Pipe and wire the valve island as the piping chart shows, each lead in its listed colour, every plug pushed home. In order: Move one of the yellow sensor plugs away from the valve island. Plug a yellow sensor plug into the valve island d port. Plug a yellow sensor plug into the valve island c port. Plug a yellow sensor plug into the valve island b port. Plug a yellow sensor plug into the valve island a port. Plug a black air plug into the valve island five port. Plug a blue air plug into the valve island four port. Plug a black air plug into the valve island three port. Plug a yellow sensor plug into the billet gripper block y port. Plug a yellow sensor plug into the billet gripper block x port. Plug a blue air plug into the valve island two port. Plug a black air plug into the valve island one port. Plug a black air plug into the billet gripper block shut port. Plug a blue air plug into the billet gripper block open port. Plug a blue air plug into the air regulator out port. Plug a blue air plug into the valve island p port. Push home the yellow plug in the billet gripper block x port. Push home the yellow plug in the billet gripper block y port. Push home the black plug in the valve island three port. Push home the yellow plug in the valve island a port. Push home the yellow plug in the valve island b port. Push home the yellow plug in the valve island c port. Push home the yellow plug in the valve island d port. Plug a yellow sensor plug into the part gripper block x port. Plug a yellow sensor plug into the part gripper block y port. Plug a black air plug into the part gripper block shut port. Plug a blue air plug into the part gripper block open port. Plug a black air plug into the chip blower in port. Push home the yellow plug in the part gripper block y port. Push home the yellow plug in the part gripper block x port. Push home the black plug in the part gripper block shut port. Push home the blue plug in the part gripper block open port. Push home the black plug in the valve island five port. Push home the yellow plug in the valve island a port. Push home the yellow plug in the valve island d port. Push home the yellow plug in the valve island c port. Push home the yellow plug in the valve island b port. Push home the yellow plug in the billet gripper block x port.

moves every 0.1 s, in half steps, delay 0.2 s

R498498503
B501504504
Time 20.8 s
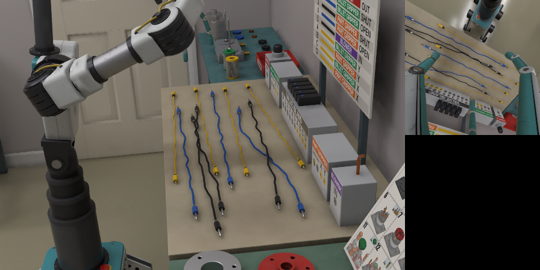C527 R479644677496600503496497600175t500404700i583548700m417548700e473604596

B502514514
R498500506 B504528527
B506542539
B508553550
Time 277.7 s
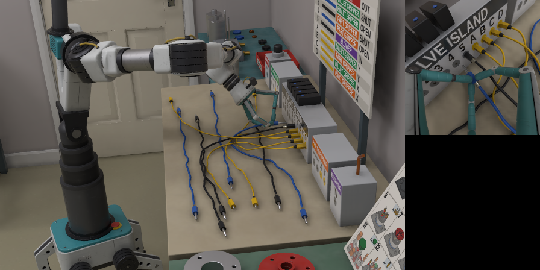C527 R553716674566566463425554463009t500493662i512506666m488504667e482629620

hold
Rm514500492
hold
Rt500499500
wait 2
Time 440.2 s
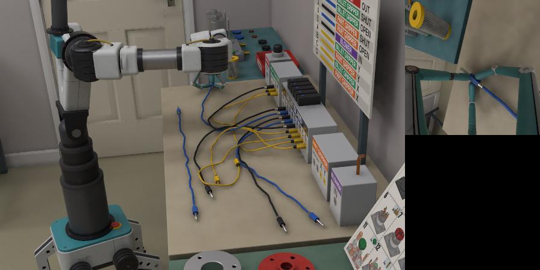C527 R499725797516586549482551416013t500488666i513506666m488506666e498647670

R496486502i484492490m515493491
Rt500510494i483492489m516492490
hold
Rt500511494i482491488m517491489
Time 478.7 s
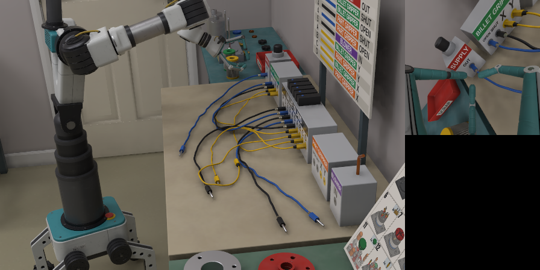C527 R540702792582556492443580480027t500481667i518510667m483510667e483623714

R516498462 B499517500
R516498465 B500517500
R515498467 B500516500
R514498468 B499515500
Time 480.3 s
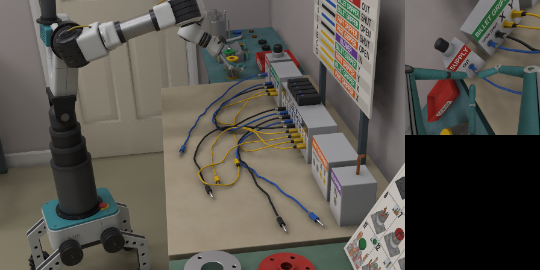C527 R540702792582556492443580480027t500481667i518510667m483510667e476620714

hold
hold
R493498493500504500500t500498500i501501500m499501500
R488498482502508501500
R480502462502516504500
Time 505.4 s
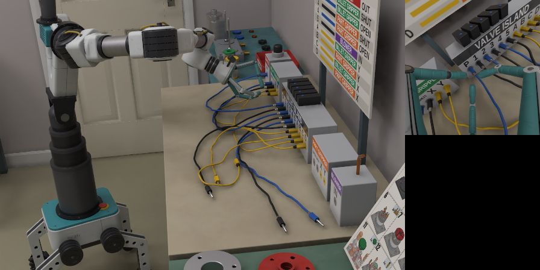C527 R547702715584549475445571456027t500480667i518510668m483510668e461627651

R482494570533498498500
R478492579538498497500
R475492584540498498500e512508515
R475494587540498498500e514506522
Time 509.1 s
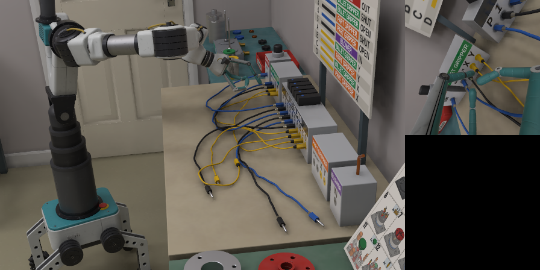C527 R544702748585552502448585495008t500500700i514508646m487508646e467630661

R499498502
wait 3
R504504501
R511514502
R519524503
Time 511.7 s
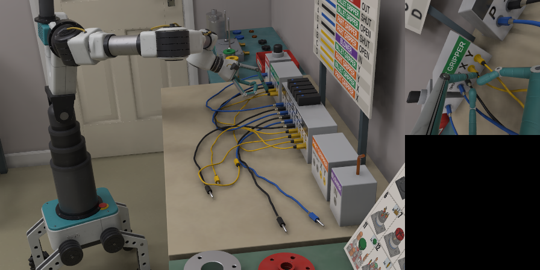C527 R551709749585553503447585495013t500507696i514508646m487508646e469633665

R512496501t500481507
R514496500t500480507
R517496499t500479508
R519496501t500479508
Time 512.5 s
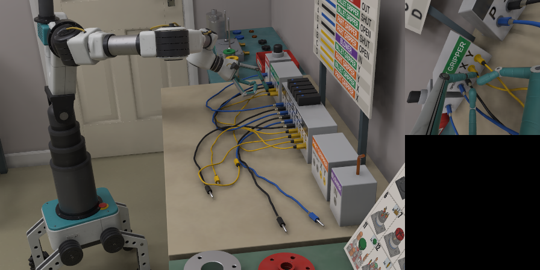C527 R551708749584553503447584495012t500506697i514508646m487508646e469633665

Rt500476508
hold
Rt500475508
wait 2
R513496499
R506496499
R496494499
R485488497
R473474497t500478507
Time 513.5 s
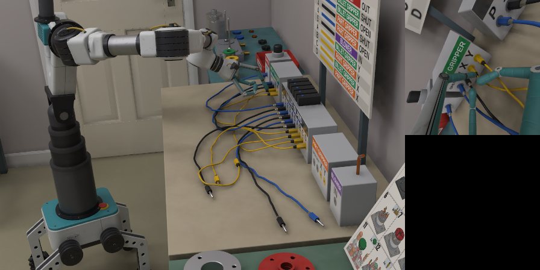C527 R551709749584554503447584495011t500504697i514508646m487508646e469633664

R463464497t500498501
R462464499t500515496e491484484
R473470501t500517495
R487482501t500512497
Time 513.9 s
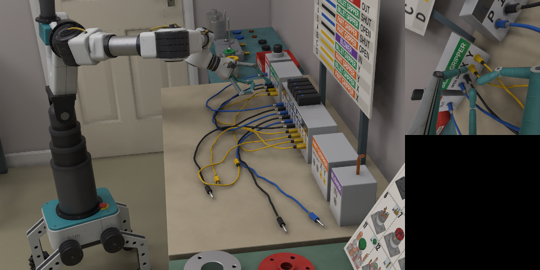C527 R548706748585553503448585495020t500482705i514508646m487508646e468632662

Rt500505499
hold
hold
hold
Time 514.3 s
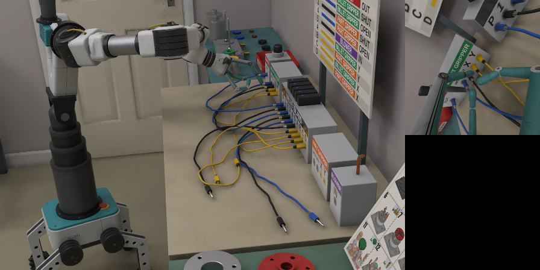C527 R545702748585552503448585495008t500500700i514508646m487508646e467630661

hold
R497498491
R497500479
R499500466
R501500460
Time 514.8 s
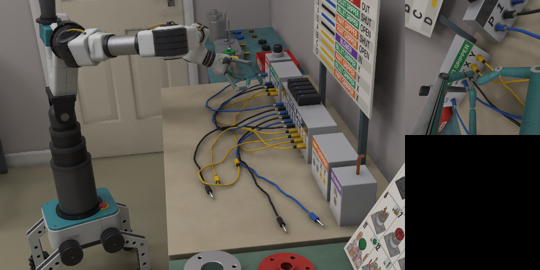C527 R545702748585552502448585495008t500500700i514508646m487508646e467630661

R501500462
R500500471
R498498484
R499498494
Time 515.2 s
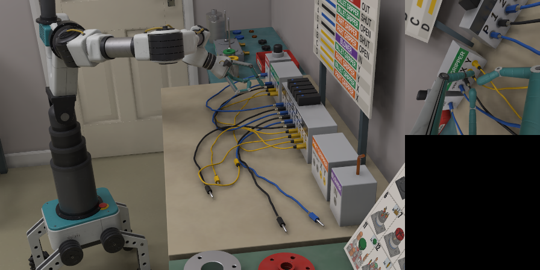C527 R545703741585552502448585495008t500500700i514508646m487508646e464632655

hold
hold
hold
R506504499e500498500
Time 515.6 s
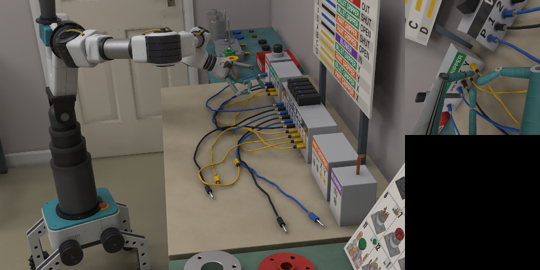C527 R545703739585552503448585495008t500500700i514508646m487508646e463632653

R514514497
R521524497
R522530500
R516528501
R511518502
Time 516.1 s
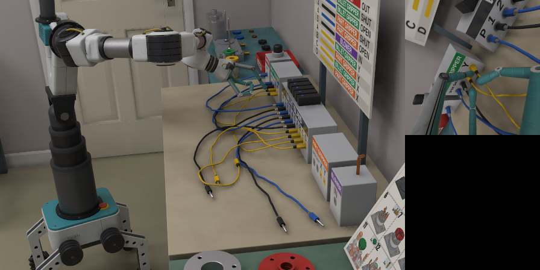C527 R548705739585552502448585495008t500500700i514508646m487508646e463632654

R509508501
R511500502
R513496502
R515494503
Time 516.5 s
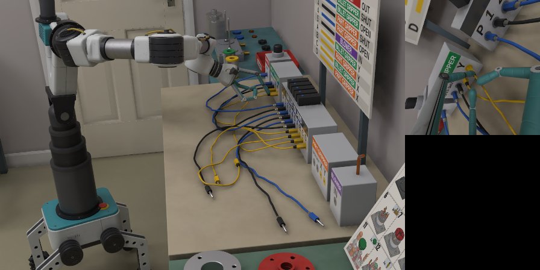C527 R551709739585552502448585495008t500500700i514508646m487508646e464634655

R518494502t500496501
R519494503t500494502
R518494502t500491504
R518496502t500490504
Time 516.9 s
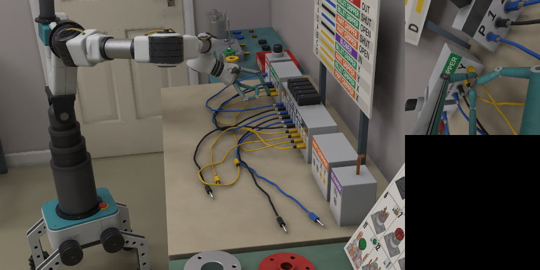C527 R552709739585553502447585495012t500506697i514508646m487508646e465634656

Rt500488505
R513498502t500483507
Rt500480509
Rt500479509
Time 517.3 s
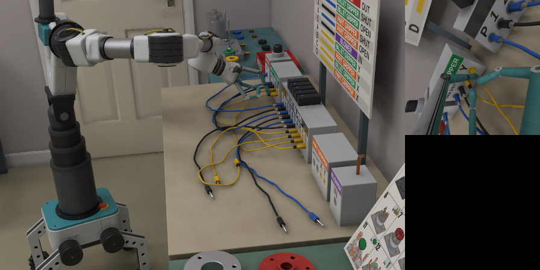C527 R553708739585553503447585495015t500511694i514508646m487508646e465634656

Rt500477509
Rt500476509
Rt500477508
Rt500477509
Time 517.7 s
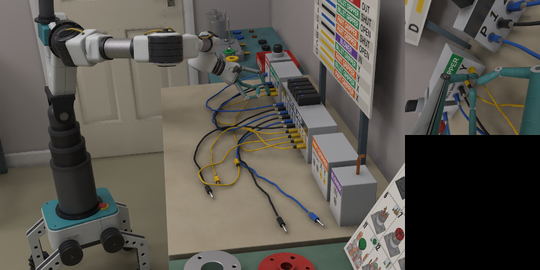C527 R553708739585553503447585495014t500509695i514508646m487508646e465634656

R518496502t500477509
Rt500476509
R519494503
Rt500475509
hold
R519494503t500474509
Re502496504
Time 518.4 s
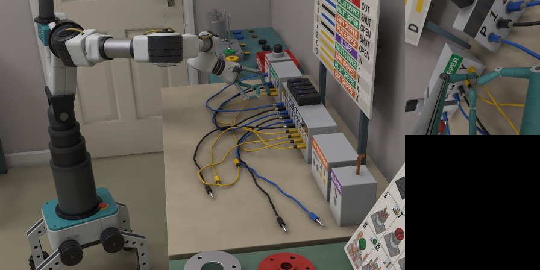C527 R553708739584554502446584495013t500507696i514508646m487508646e465634656

hold
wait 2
R512494503
R506494502
R494494501
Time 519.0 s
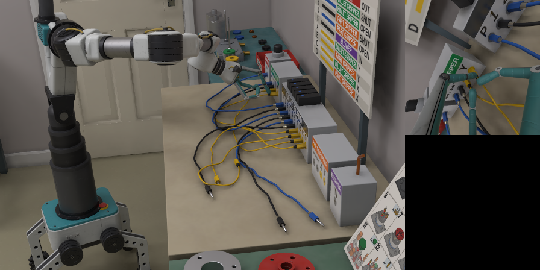C527 R553708739584554502446584495013t500507696i514508646m487508646e465633656

R483490501
R472476498t500476508
R461470498t500501500
R461462498t500515496
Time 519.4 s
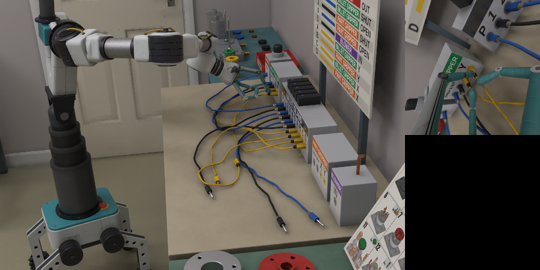C527 R552707739585553503447585495016t500488703i514508646m487508646e464633655

R469468499t500517495e488490485
R484480502t500511497e494492494
R492488502e496496495
Re499498497
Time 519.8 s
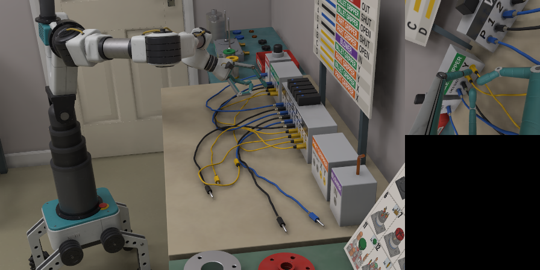C527 R546703738585552503448585495011t500496701i514508646m487508646e462632652

hold
R497498501
hold
hold
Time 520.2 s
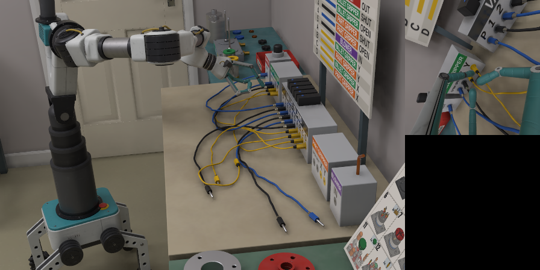C527 R545702738585552503448585495008t500500700i514508646m487508646e462631652

hold
hold
hold
hold
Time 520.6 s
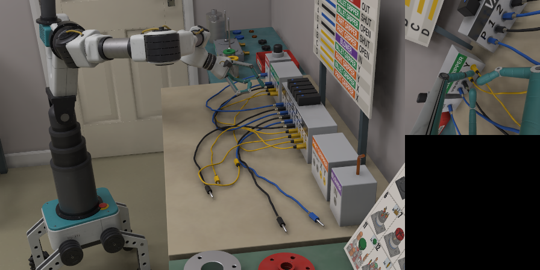C527 R545702738585552502448585495008t500500700i514508646m487508646e462631652

R498496489
R500496471
R502494443
R504494418
R508492395
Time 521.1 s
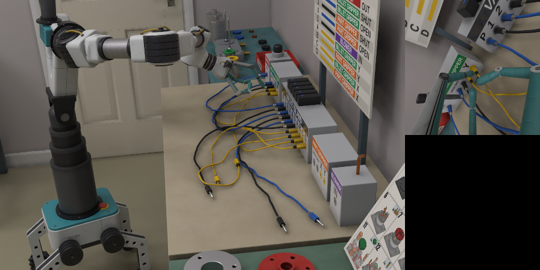C527 R545702736585552502448585495008t500500700i514508646m487508646e461631651

R509492379e409534403
R508494373e399540406
R507498375
R506502379
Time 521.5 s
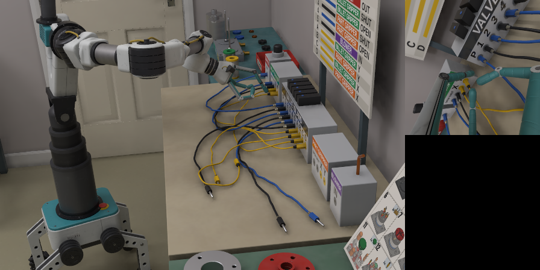C527 R547701720585553502448585495008t500500700i514508646m487508646e449636636

R506506386
R505506402
R506504420
R502502446
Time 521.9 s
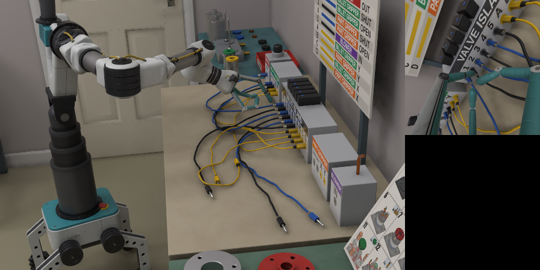C527 R549702698585553503447585495008t500500700i514508646m487508646e432644623

R501500467
R497498486
hold
hold
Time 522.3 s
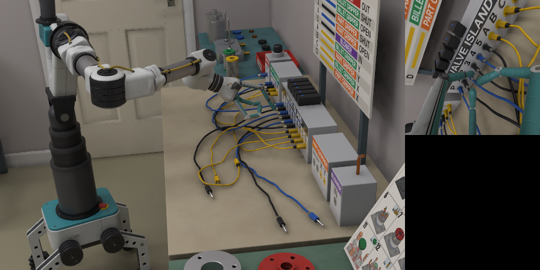C527 R550703687585553503448585495008t500500700i514508646m487508646e424648619

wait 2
R506506502
R512514503
R519526503
R519530503
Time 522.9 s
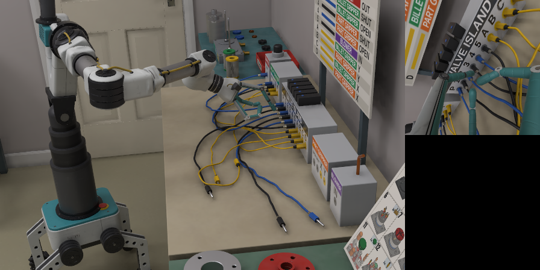C527 R550703686585552502448585495008t500500700i514508646m487508646e423648618

R516528501
R511520502
R509508504
R511500502
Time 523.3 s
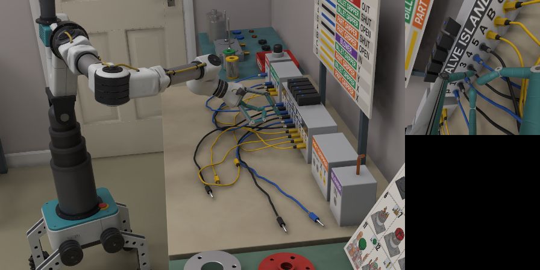C527 R554708686585552502448585495008t500500700i514508646m487508646e427646620

R515496503
R517494504
R518494502
R519496503t500494503
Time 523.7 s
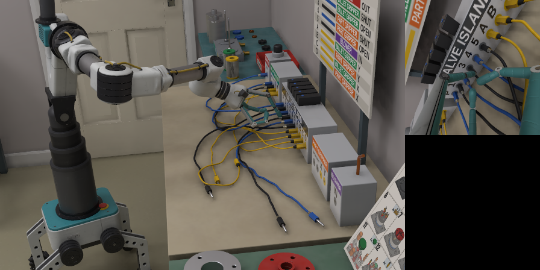C527 R555709686585552502448585495010t500503698i514508646m487508646e429646621

R518496502t500491504
R518498502t500488505
hold
Rt500485506
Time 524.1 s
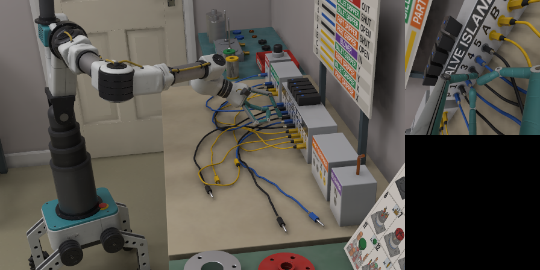C527 R557708687585553502447585495015t500510695i514508646m487508646e431645622

Rt500484506
Rt500482507
Rt500478509
Rt500476510
Rt500475510
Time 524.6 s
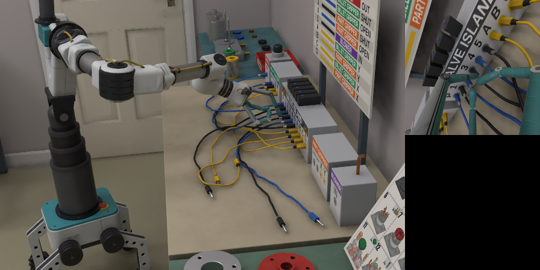C527 R557708687585553502447585495015t500510694i514508646m487508646e431645622

Rt500473510
R515498503t500475509
R518496502t500474509
Rt500474509
R521494502
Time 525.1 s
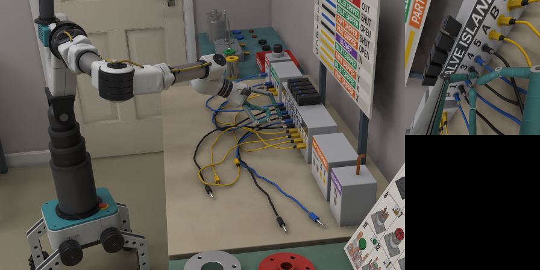C527 R557708686584554502447584495013t500508696i514508646m487508646e431645622

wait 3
R513496502t500471510
R506496502
R494496501t500474509
R483492501t500474509
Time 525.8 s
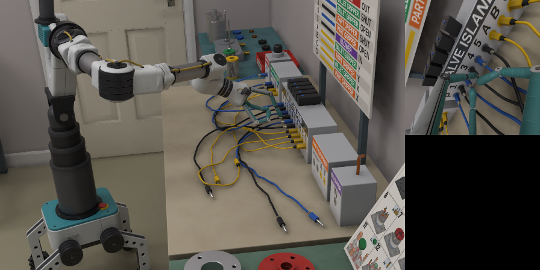C527 R557708686584554502446584495013t500507696i514508646m487508646e431645622

R474480499t500476508
R468466498t500483506
R462464496t500512497e459520482
R469466496t500518495e462522484
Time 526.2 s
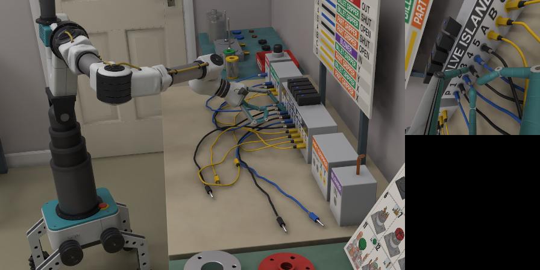C527 R554707686585553502447585495021t500481705i514508646m487508646e428646621

R481480499t500516495e479516491
hold
R494496501
hold
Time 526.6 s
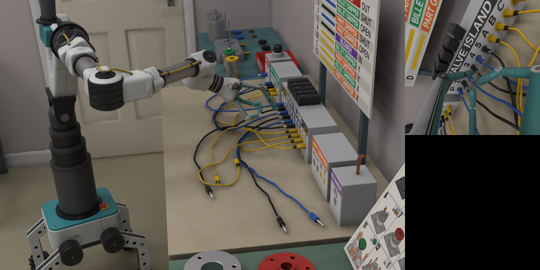C527 R550702686585552503448585495009t500499700i514508646m487508646e423649618

hold
hold
R498496492
R501496477
R502498453
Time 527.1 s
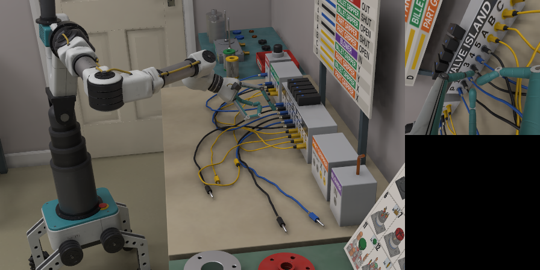C527 R549702685585552502448585495008t500500700i514508646m487508646e422649618

R501500433
R503500413
R504498404
R505500410
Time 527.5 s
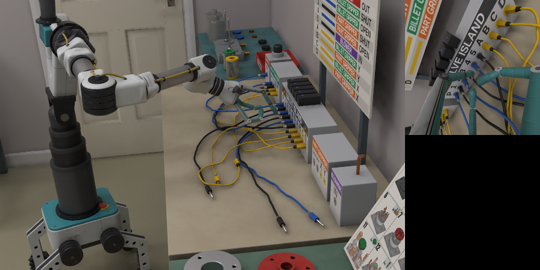C527 R550703677585553502448585495008t500500700i514508646m487508646e418652616

R506498427
R503496452
R500496471
hold
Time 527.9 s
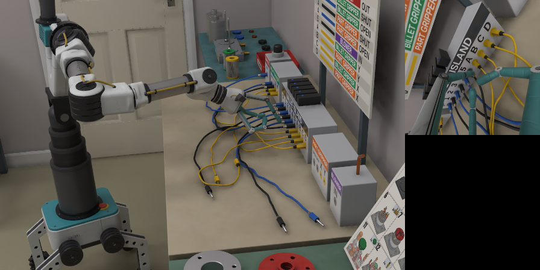C527 R552703662585553503448585495008t500500700i514508646m487508646e410654614

R498496496
hold
hold
hold
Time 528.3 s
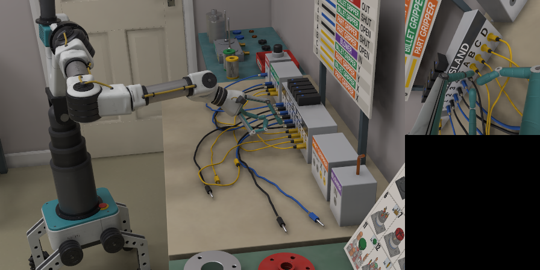C527 R552703659585552503448585495008t500500700i514508646m487508646e408655613

hold
hold
R498498503
R497498505
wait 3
R505504503
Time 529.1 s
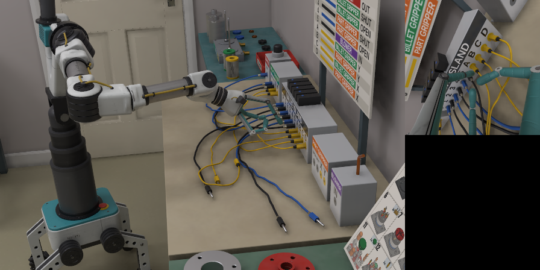C527 R552703659585552502448585495008t500500700i514508646m487508646e408655613

R512512503
R518522505
R518528505
R514524504
R509518501
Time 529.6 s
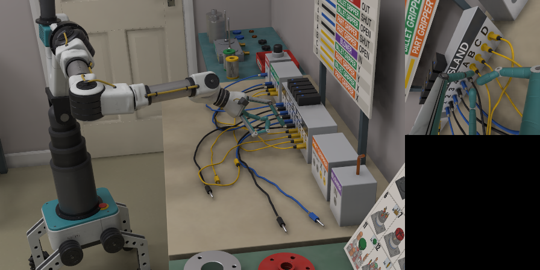C527 R554705660585552502448585495008t500500700i514508646m487508646e410654614

R506510502
R508502503
R512496503
R512494503
